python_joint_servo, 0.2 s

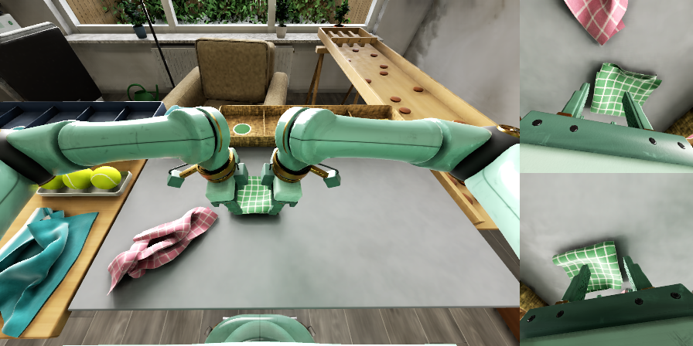R joints 96 27 -83 121 112 -104 36, 433 -32 832, 5 18 -98, -100 1 -5, 57. L joints 96 31 -83 123 113 -104 34, 433 53 833, 5 -18 -98, 100 1 5, 56. Torso joints 181. Base. Head 0 52. Camera 216 0 1206, 62 0 -78, 0 -100 0
right.servo_j([1.669, 0.471, -1.450, 2.107, 1.960, -1.822, 0.624])
right.gripper.move(0.057)
left.servo_j([1.667, 0.542, -1.444, 2.146, 1.966, -1.812, 0.587])
left.gripper.move(0.056)
torso.move(0.181)
base.move(0.000, 0.000, 0.000)
head.move(-0.002, 0.901)

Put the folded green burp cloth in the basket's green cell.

right.servo_j([1.633, 0.475, -1.460, 2.100, 1.913, -1.809, 0.605])
left.servo_j([1.630, 0.543, -1.455, 2.141, 1.917, -1.799, 0.573])
head.move(-0.003, 0.900)
